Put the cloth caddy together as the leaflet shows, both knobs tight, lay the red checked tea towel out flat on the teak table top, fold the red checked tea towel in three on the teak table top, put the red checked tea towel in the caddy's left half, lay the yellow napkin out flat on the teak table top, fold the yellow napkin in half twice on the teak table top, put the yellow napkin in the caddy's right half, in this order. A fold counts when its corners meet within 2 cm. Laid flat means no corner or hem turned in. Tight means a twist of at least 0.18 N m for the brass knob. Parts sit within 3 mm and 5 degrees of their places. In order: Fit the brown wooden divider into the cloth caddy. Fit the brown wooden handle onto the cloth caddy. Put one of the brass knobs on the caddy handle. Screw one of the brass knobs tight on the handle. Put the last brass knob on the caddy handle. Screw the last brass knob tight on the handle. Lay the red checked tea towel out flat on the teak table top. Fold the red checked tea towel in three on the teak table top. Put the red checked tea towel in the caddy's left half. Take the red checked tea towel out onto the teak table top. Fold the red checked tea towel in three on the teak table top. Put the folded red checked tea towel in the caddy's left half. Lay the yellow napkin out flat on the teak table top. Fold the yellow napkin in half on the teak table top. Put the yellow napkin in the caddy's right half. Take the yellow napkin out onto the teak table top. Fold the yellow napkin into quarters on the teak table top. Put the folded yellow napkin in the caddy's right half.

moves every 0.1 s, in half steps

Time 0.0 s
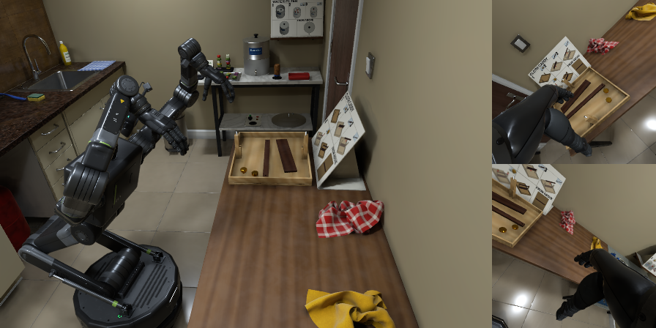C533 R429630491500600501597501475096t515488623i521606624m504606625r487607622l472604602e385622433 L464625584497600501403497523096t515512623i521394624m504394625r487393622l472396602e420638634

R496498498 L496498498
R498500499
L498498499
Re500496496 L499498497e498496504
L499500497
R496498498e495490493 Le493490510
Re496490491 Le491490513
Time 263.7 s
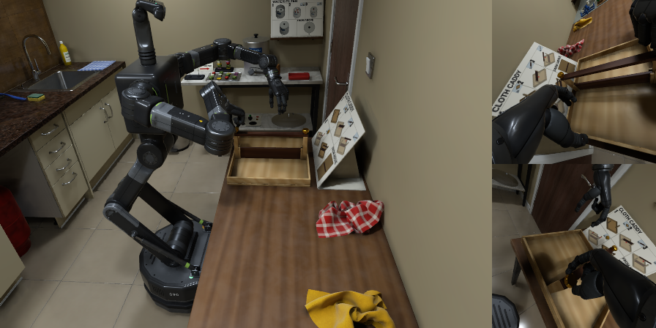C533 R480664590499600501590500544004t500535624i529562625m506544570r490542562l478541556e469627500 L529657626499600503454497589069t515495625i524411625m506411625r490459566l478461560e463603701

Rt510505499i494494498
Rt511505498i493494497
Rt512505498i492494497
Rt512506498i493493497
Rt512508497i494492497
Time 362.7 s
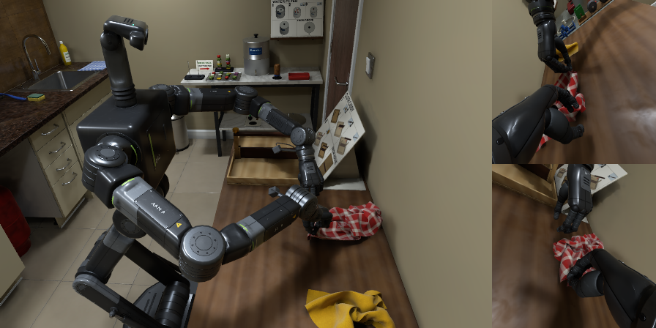C533 R542686447499600500566501575000t518548621i522553624m507553625r490543556l478542551e467634379 L544686489501600503481497598033t515477624i524429625m506429625r490460566l479461560e490622569

R489440508 L480490521500494500500t500501500i500499500
R489440508 L479490523500494500500
R489440508 L479490523m500499500
R485440508 L479490523500496500500
R486440506 L479490523500494500500t500501500i500499500
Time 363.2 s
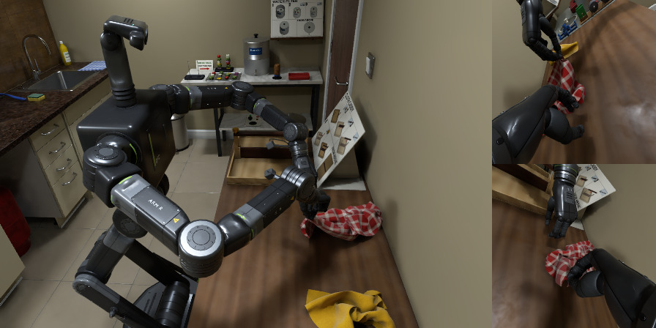C533 R539671449499600500566501575000t518548621i522553624m507553625r490543556l478542551e467628377 L539684495501600503476497597035t515478624i524428625m506428625r490460566l479461560e487620577

R483440507 L477488522500494500500
R482440509 L478488520499494502500t500501500m500499500
R479442509e504470493 L480488521
R481442510 L479490523500496500500t500501500i500499500
R478444511 L479490523500494500500
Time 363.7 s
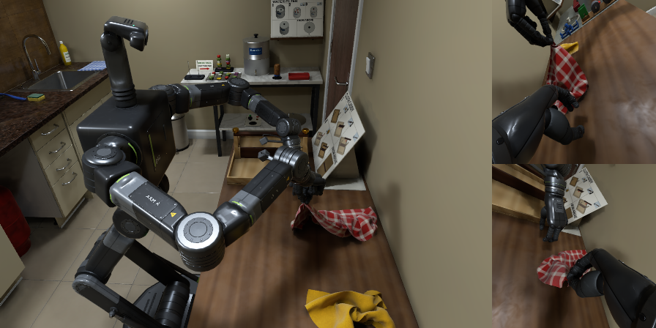C533 R535657452499600500566501575000t518548621i522553624m507553625r490543556l478542551e468621375 L534682500500600503472497596037t515479624i524427625m506427625r490460566l479461560e483619584

R477444513 L480488521500494500500t500501500m500499500e485484524
R476446512 L478488520500494500500
R476446512 L478488520t500501500
R476448512 L481490519500496500500
R476454512 L484490519500496500500
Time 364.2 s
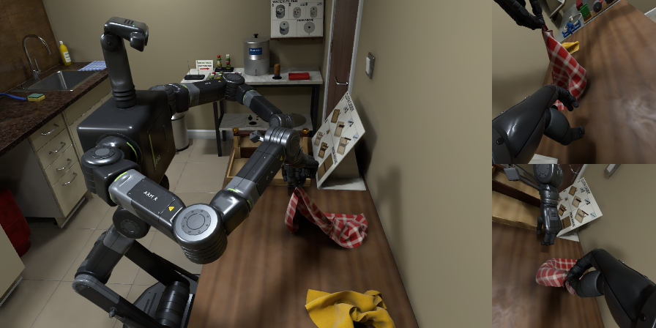C533 R530644455499600500566501575000t518549621i522553624m507553624r490543556l478542551e469616375 L530680506500600502468498595039t514480624i524426625m506426625r490460566l479461560e478616590

R480464508 L485492515500496500500
R485472503 L488492510
R490482502
R496492500
L498498499
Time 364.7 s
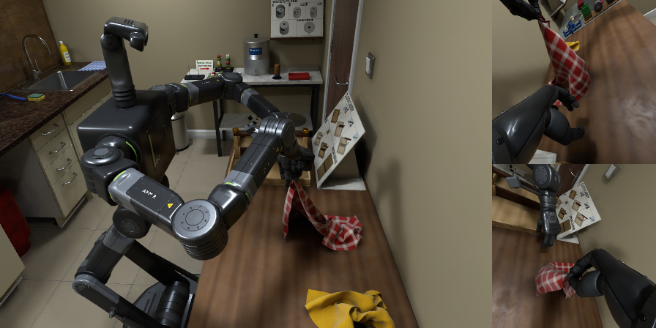C533 R527640456499600500566501575000t518549621i522553624m507553624r490543556l478542551e469613375 L528679507500600502466498594039t514480624i524426625m506426625r490460566l479461560e476615592

hold
R498498499501500498500
hold
hold
hold
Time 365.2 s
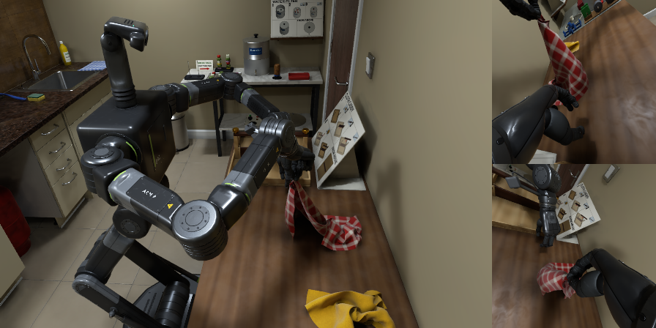C533 R527640456499600500566500575000t518549621i522553624m507553624r490543556l478542551e469613375 L528679507500600502467498594039t514480624i524426625m506426625r490460566l479461560e476615592

hold
hold
hold
hold
hold
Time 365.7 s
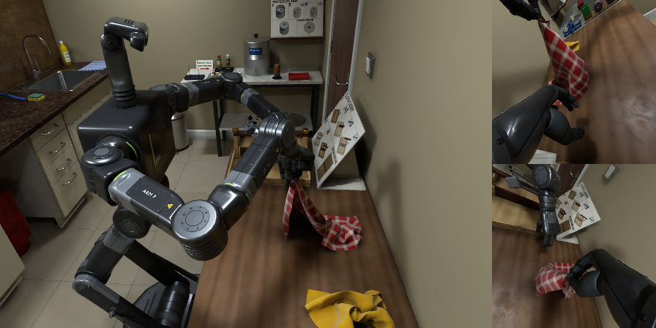C533 R527640456499600500566500575000t518549621i522553624m507553624r490543556l478542551e469613375 L528679507500600502467498594039t514480624i524426625m506426625r490460566l479461560e476615592

hold
hold
hold
hold
hold
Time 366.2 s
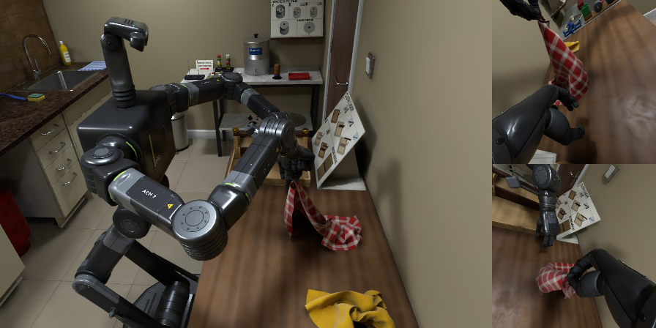C533 R527640456499600500566500575000t518549621i522553624m507553624r490543556l478542551e469613375 L528679507500600502467498594039t514480624i524426625m506426625r490460566l479461560e476615592

hold
hold
hold
hold
hold
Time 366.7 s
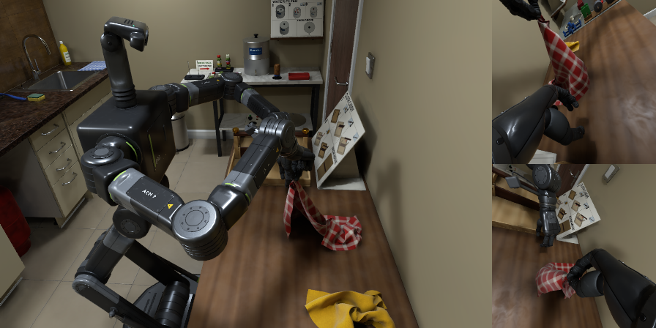C533 R527640456499600500566500575000t518549621i522553624m507553624r490543556l478542551e469613375 L528679507500600502467498594039t514480624i524426625m506426625r490460566l479461560e476615592

hold
hold
hold
hold
hold
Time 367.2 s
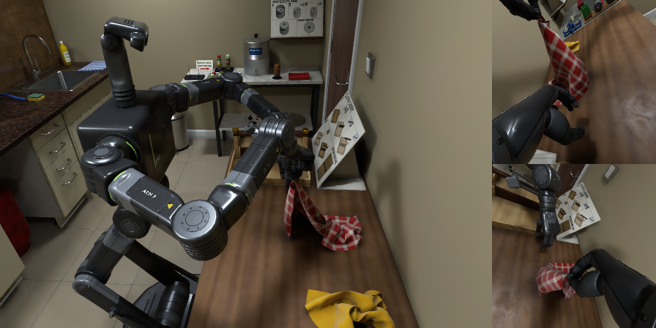C533 R527640456499600500566500575000t518549621i522553624m507553624r490543556l478542551e469613375 L528679507500600502467498594039t514480624i524426625m506426625r490460566l479461560e476615592

hold
hold
hold
R495496504 L493496505500498500500
R492496511500502500500 L485494512
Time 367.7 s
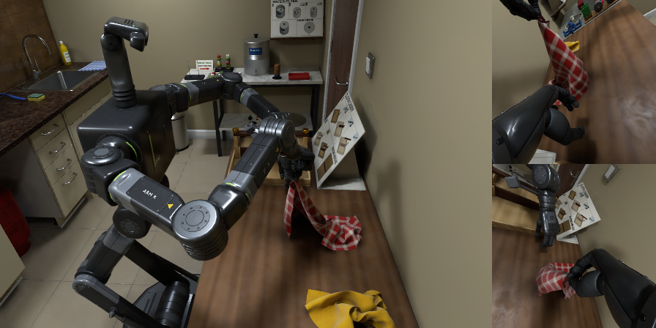C533 R527640456499600500566500575000t518549621i522553624m507553624r490543556l478542551e469613375 L528679508500600502466498594039t514480624i524426625m506426625r490460566l479461560e476615593

R487494520 L475492521502496501500
R483494527500502500500e508490511 L470492527502494501500
R482494535500502500500 L465492532500494500500
R481492537 L461492532500494500500t501499500
R478496538500504500500 L455494531500494500500m500501500
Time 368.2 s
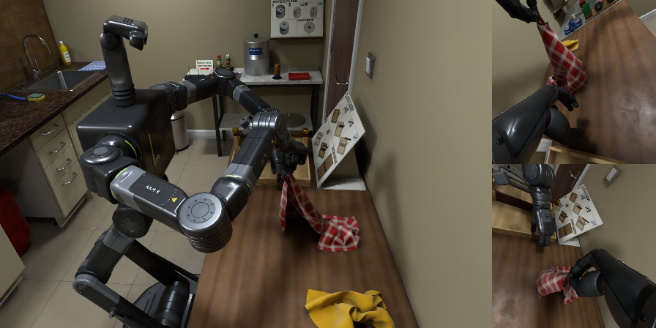C533 R523639464499600500567501574000t518549621i522553624m507553624r490543556l478542551e472612378 L520677515500600503462497592039t515480624i524426625m506426625r490460566l479461560e468613600

R476494537 L454492528500492500500t501500500m499500500
R473496535503504499500 L453494525502492501500t500496500i500502500m500502500r500500499l500500499
R473494535 L455496522502494501500t500499500i500501500m500501500r501500500l501500500
R472496533500504500500 L453496521502494501500t500496500i500502500m500502500r500500499l500500499
R473496531 L452494518500494500500t500501500i500501500m500500501r500500501l500500501
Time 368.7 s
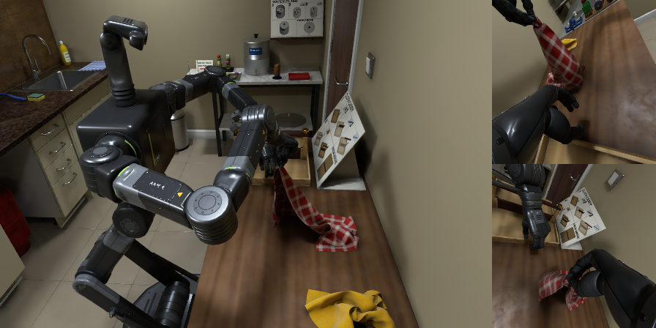C533 R517638473499600501570500572000t518549621i522553624m507553624r490543556l478542551e475611383 L509677522500600503456497590034t515477624i524428625m506428625r490460566l479461559e458612607

R471498530500504500500 L451494515500494500500i500499500m500500501
R470500527 L451494513500492500500i500499500m501500500
R466500527500504500500 L450496510500492500500i500499500m500501499
R466500525500504500500 L450498510500492500500i500501500
R466500527500506500500 L448498509499492502500r500500499
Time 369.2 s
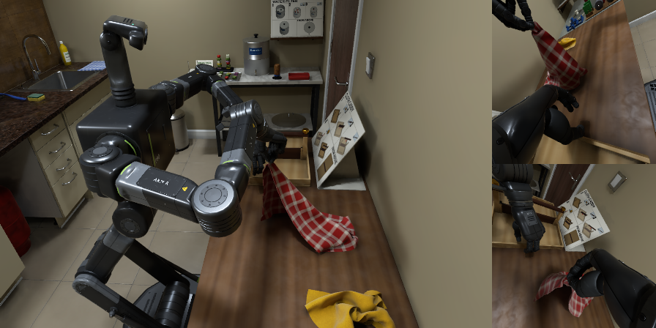C533 R510639481499600501572500569000t518549621i522553624m507553624r490543556l478542551e477610387 L497676525500600503450497587035t515478624i524428625m506429625r490460567l479461560e448611612

R466500527 L448496509501492503500
R467498524500504500500e510488516 L452496506502494501500
R469498520 L455498504500494500500
R475500514500504500500 L463500501500496500500t500499500
R479500509 L474500498500496500500
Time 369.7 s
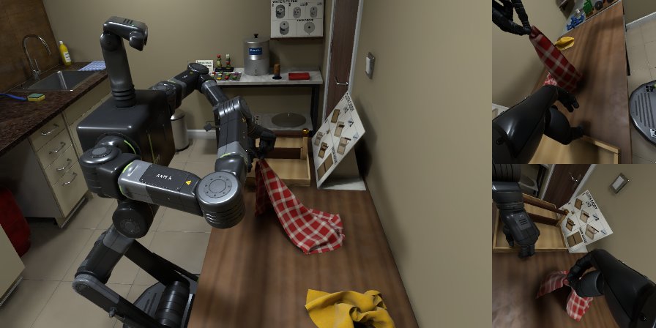C533 R503639486499600500574500567000t518549621i522553624m507553624r490543556l478542551e480608392 L486676527499600503446497584035t515478624i524428625m506429625r490460566l479461560e439611615

L486500497
hold
hold
hold
hold
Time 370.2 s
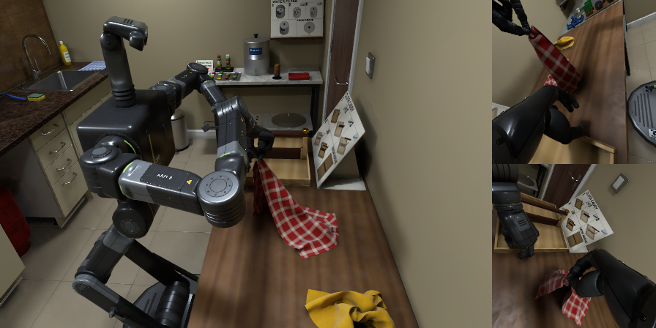C533 R502639487499600500575500567000t518549621i522553624m507553624r490543556l478542551e480608392 L485676527499600503445497584034t515478624i524428625m506429625r490460566l479461560e438611615

hold
L501498498
hold
hold
L499498497
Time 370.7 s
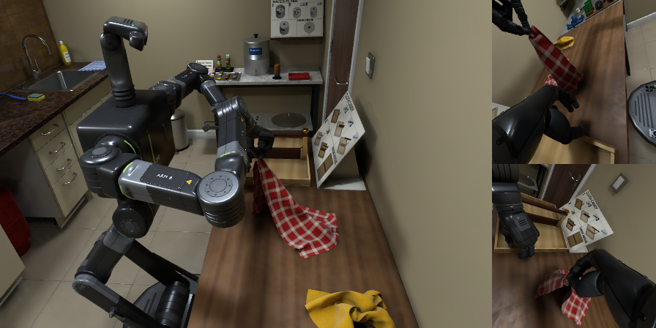C533 R502639487499600500575500567000t518549621i522553624m507553624r490543556l478542551e480608392 L485676527499600503445497584034t515478624i524428625m506429625r490460566l479461560e438611615

hold
hold
hold
hold
hold
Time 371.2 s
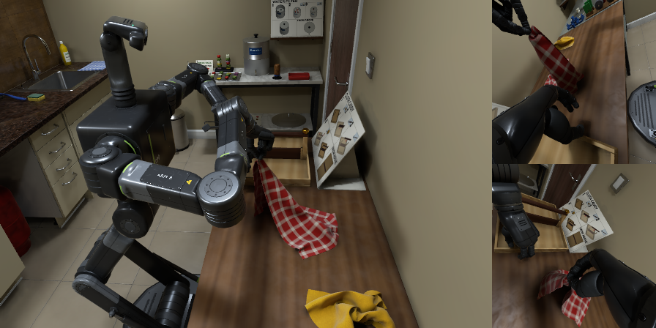C533 R502639487499600500575500567000t518549621i522553624m507553624r490543556l478542551e480608392 L485676527499600503445497584034t515478624i524428625m506429625r490460566l479461560e438611615

hold
hold
R501500489 L500498496
R501502480 L501500489500498500500
R501504467 L502500483
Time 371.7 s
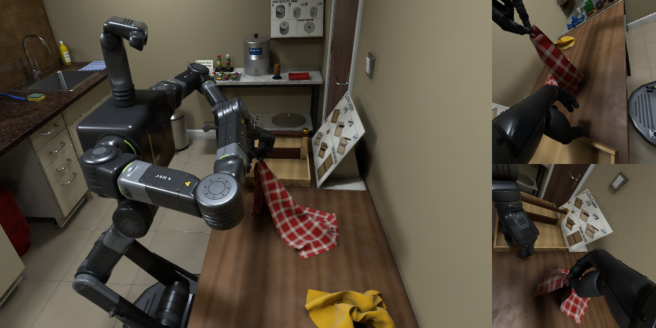C533 R502639484499600500575500567000t518549621i522553624m507553624r490543556l478542551e479609391 L486676526499600503445497583034t515478624i524428625m506429625r490460566l479461560e439611615

R501506460 L502502479500496500500
R504510450 L501502476500496500500
R504512448 L500502473500496500500e531502489
R505514446502498501500 L500500473500496500500
R506514445 L502500474501494498500
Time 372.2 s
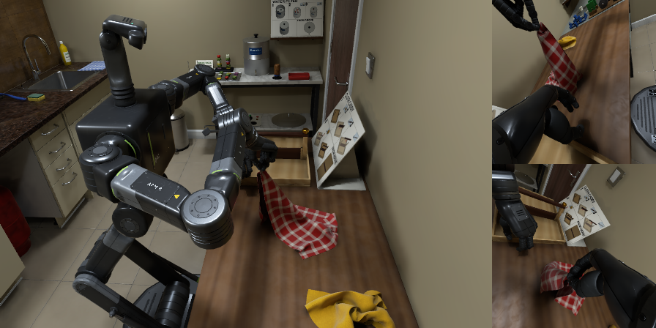C533 R504642472499600501574500567000t518549621i522553624m507553624r490543556l478542551e473611380 L486677520499600503442497581034t515478624i524428625m506429625r490460566l479461560e446612613

R506520445500496500500 L502504474501494498500
R507520447 L502502474500494500500
R508524450500496500500 L502502474500494500500
R507524452500496500500 L502502474500492500500
R506528454500496500500 L503502472500492500500
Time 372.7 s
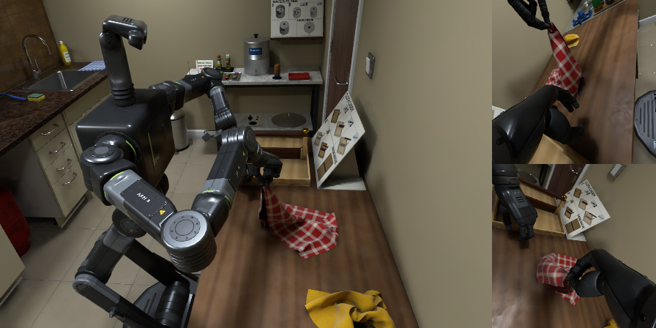C533 R506648460499600501572500570000t518549621i522553624m507553624r490543556l478542551e464616370 L487678514499600503437497578034t515478624i524428625m506429625r490460566l479461560e453615609

R505530455500496500500 L504502475500492500500e535506480
R503534454500496500500 L504502475500492500500
R503534456500496500500 L505502473501494498500
R503534459500496500500 L503502472500494500500
R504534462500496500500 L505502473500492500500
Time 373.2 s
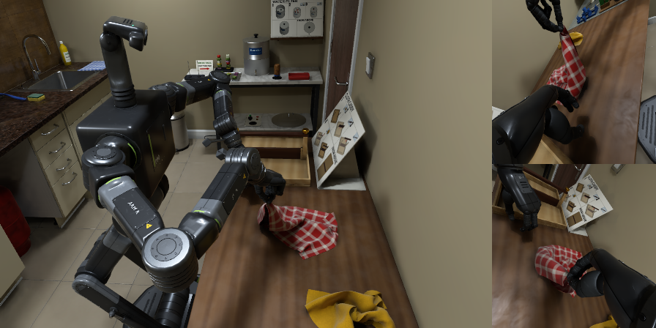C533 R507657450499600501569500572000t518549621i522553624m507553624r490543556l478542551e456620362 L488679508498600503432497573034t515478624i524428625m506429625r490460566l479461560e462617604

R504536462500496500500 L506502476500492500500
R505538460500496500500e468506479 L507502474501492498500
R505540460500496500500 L505504473500492500500
R504540462 L505504473500492500500
R503540463500496500500 L506504476500492500500
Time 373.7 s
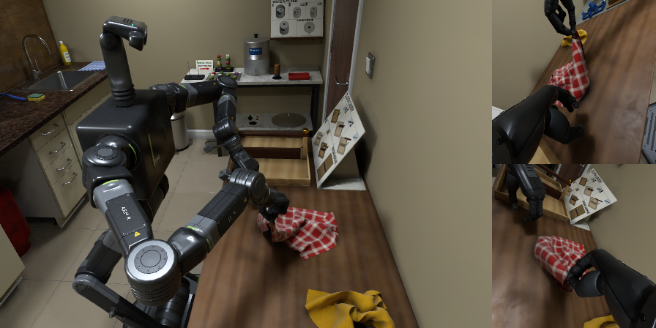C533 R508667440499600501567500574000t518549621i522553624m507553624r490543556l478542551e448623357 L490680501498600503427497569034t515478624i524428625m506429625r490460566l479461560e469621598

R504540466 L506502476498492499500
R504538471500496500500 L504502479500492500500
R503536477 L505504482500494500500
R503528481 L503502486501496498500
R500518487500498500500 L503500490
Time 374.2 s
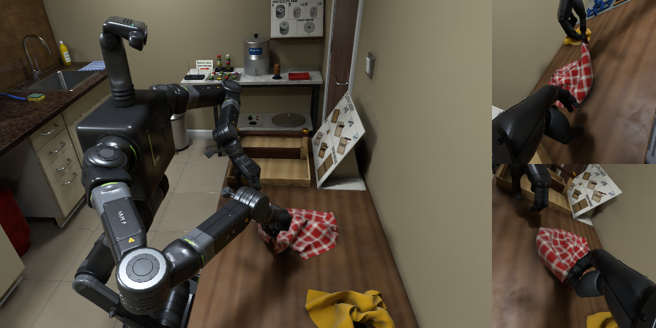C533 R510676434499600501565500576000t518549621i522553624m507553624r490543556l478542551e444625355 L492681497498600503424497565034t515478624i524428625m506429625r490460566l479461560e474624592

R499510493 L501498494500498500500
hold
hold
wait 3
R501496503 L498498504
hold
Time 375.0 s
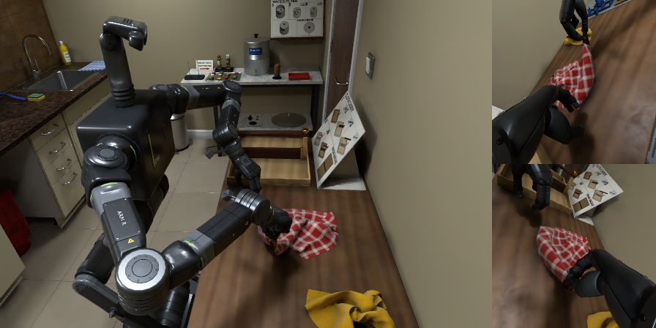C533 R510677433499600501565500576000t518549621i522553624m507553624r490543556l478542551e443626355 L492681496498600503423497564034t515478624i524428625m506429625r490460566l479461560e475624591

hold
hold
R499490506 L498498504
R499480511500502500500 L498498508
R501466521498504499500 L495498513500502500500
R500456525498506499500 L493498517
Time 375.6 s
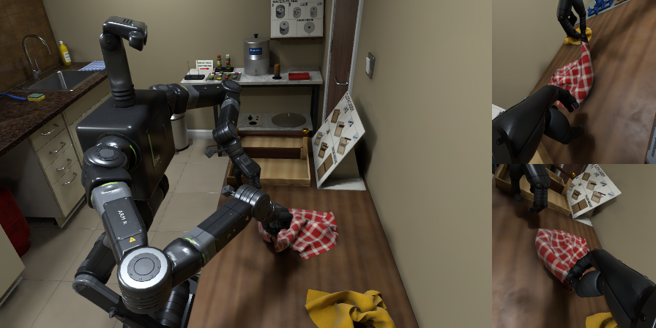C533 R510674435499600501566500575000t518549621i522553624m507553624r490543556l478542551e445625356 L492681498498600503424497564034t515478624i524428625m506429625r490460566l479461560e474624593

R499450531500506500500 L494496520500504500500
R499446533500506500500 L494496520
R498446538500506500500 L494496520498504499500
R499446540498506499500e534478518 L492498520
R498450542500506500500 L493498521500502500500
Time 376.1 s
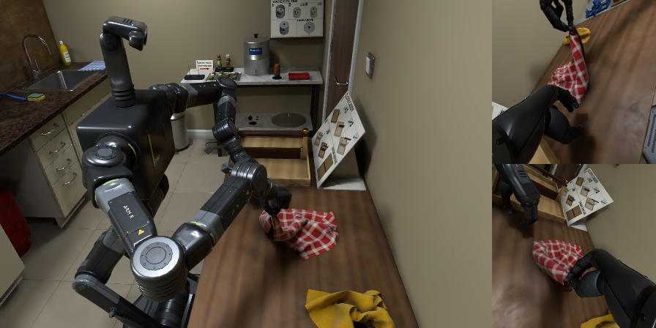C533 R510661444499600500570500572000t518549621i522553624m507553624r490543556l478542551e452621360 L490681502498600502425497566034t515478624i524428625m506429625r490460566l479461560e468622598

R497454544500508500500 L493496521501504498500
R497456546500510500500 L493496521
R496454547498510499500 L493496519500504500500
R495454549500510500500 L494496520
R494454551500512500500 L494494520500504500500
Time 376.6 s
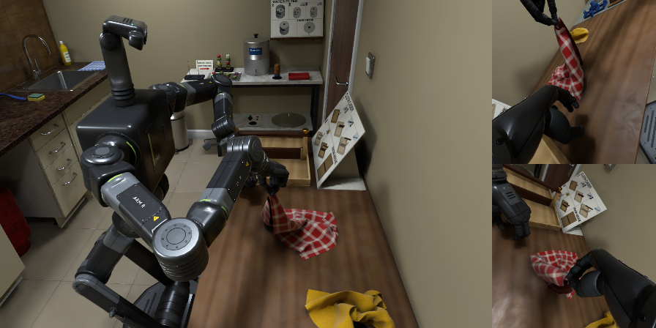C533 R510650455499600500575500566000t518549621i522553624m507553624r490543556l478542551e462617367 L489680508499600502427497568034t515478624i524428625m506429625r490460566l479461560e463620603

R493456553501512498500 L494494520
R492460554501512498500 L493494519500504500500
R492466554500512500500e541472546 L493496519
R491472556500512500500 L494496520500502500500
R488478557500512500500 L493498521500502500500
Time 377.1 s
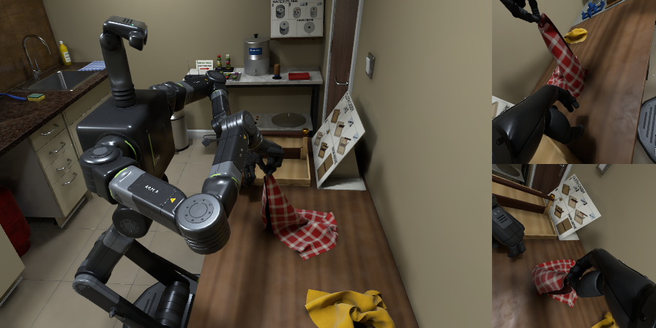C533 R508641469500600500582500558000t518549621i522553624m507553624r490543556l478542551e472611379 L488679513499600502429498570034t515478624i524428625m506429625r490460566l479461560e457618607

R487484559500514500500 L496496521500504500500
R487488559500516500500 L495498518500504500500
R488492562500518500500 L497498519500504500500
R488494557500516500500 L495498518
R491494552501514498500 L496496516500502500500
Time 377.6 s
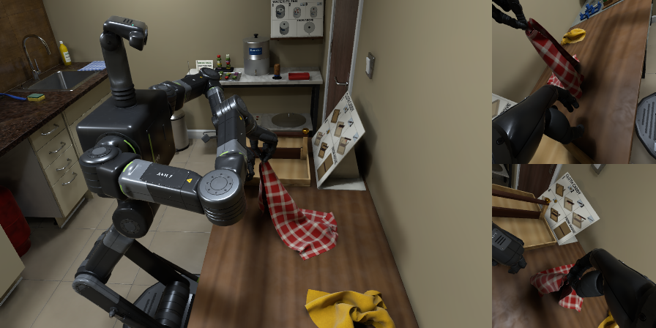C533 R506639484499600500589500546000t518549621i522553624m507553624r490543556l478542551e481607395 L487679518499600502431498572034t515478624i524428625m506429625r490460566l479461560e450615611

R492496541501512498500 L496496512
R492498528500508500500 L496496507500502500500
R494500512500504500500
hold
R499498497
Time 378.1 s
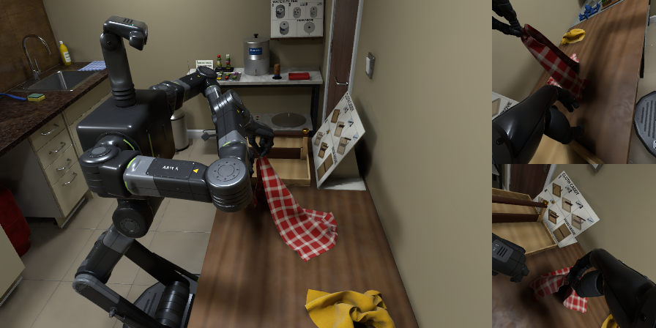C533 R504639491500600501591500541000t518549621i522553624m507553624r490543556l478542551e483606402 L486679520499600502432498573034t515478624i524428625m506429625r490460566l479461560e447614612

hold
hold
hold
hold
R500498496
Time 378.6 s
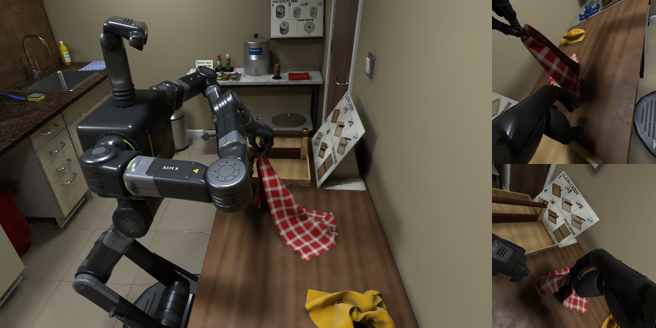C533 R504638491500600501591500541000t518549621i522553624m507553624r490543556l478542551e483606402 L486679520499600502432498573034t515478624i524428625m506429625r490460566l479461560e447614612

hold
hold
hold
R503504495
R506508492
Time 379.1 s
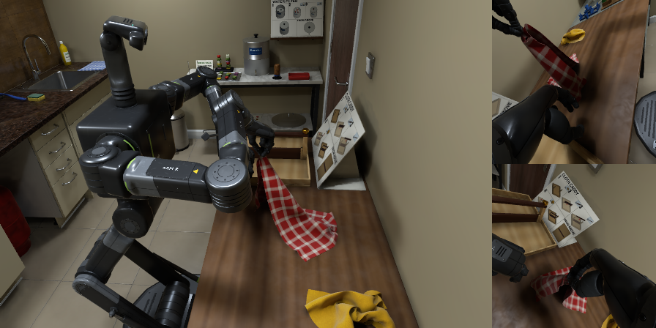C533 R505639490500600501591500541000t518549621i522553624m507553624r490543556l478542551e483606402 L486679520499600502432498573034t515478624i524428625m506429625r490460566l479461560e447614612

R515514488500498500500
R522518484
R525522482499496502500
R526524480499496502500
R527524478502494501500e491512477
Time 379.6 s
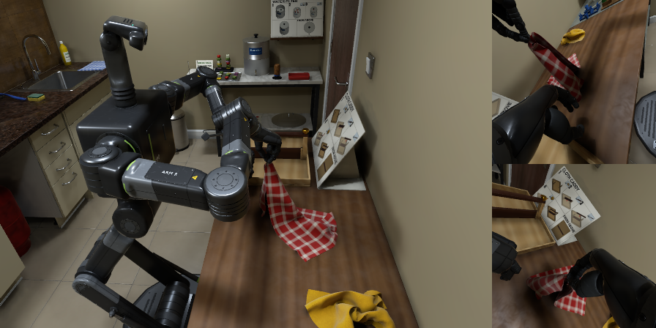C533 R510644487499600500590501543000t518549621i522553624m507553624r490543556l478542551e482610398 L486679520499600502432498573034t515478624i524428625m506429625r490460566l479461560e447614612

R528524476503494499500
R529522475501492498500
R528522476500492500500
R529522475500492500500
R526524475500492500500
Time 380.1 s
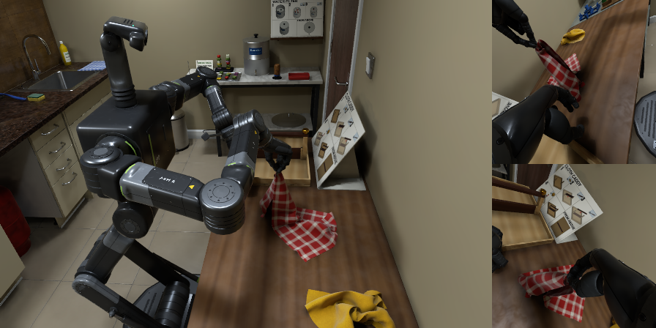C533 R518650481499600501587501549000t518549621i522553624m507553624r490543556l478542551e479614392 L486679520499600502432498573034t515478624i524428625m506429625r490460566l479461560e447614612

R526524475500494500500
R524524476500492500500
R523524474501492498500
R523524474501490498500
R524526476500490500500
